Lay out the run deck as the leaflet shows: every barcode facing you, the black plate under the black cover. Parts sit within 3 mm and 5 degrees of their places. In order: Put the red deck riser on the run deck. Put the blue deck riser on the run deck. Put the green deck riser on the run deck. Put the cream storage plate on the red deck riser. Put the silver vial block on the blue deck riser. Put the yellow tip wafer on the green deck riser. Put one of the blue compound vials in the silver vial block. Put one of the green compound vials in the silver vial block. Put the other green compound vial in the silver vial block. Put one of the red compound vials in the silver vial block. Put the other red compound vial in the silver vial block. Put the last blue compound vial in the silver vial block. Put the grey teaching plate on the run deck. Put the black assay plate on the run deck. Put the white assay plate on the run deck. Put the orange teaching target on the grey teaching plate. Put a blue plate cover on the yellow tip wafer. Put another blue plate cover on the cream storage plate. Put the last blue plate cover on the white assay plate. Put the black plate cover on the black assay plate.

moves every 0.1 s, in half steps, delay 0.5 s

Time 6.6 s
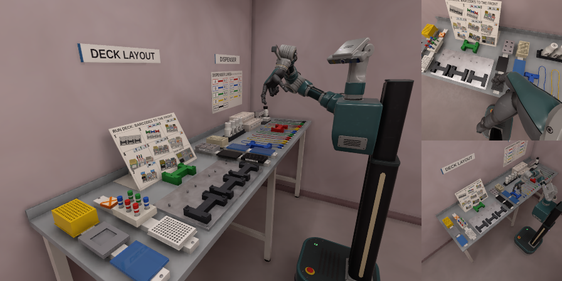C518 R573530509506567426432558546096t515488623i524605624m506606625r490540567l479539560e627526592

R485474577415536462500
R485478593414538460500
R485482610413540455500
R486488627409538454500
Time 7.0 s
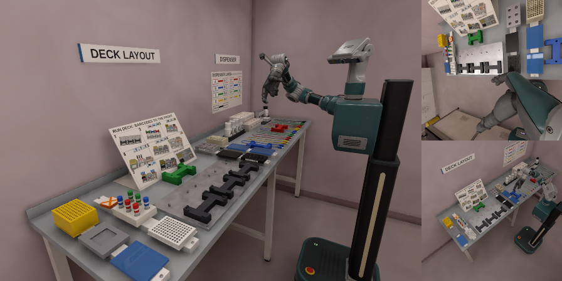C518 R572524514496523403452585522096t515488623i524605624m506606625r490540567l479539560e633538600

R489500640407538454500
R493512654405540451500
R501522672401540452500e601548501
R508530697396544455500e605542494
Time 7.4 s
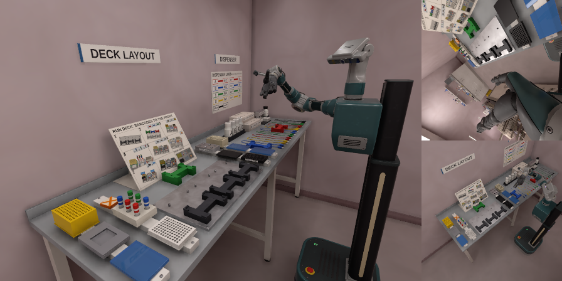C518 R566516537461461417483592465096t515488623i524605624m506606625r490540567l479539560e651559609

R518540729389552459500e606524490
R539550759383560466500e609506486
R566558773380564476500e600494484
R592548764386566492500e581484485
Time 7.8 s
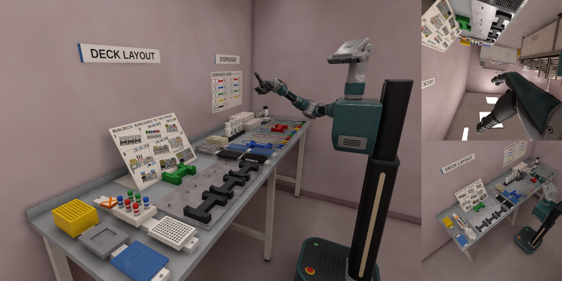C518 R563517574424441473492550414096t515488623i524605624m506606625r490540567l479539560e673571611

R599524730400566508500e548484490
R587504683419558517500e516494496
R564498638435548519500e487506503
R547506608440540515500e474512505
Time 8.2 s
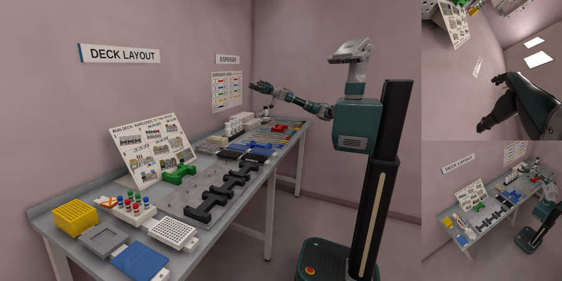C518 R568527624414468540463484408096t515488623i524605624m506606625r490540567l479539560e690574610

R533516584443530511500e465512507
R519526559444518508500e461512508
R508536538446510502500e461510508
R497540518447500498500e463506506
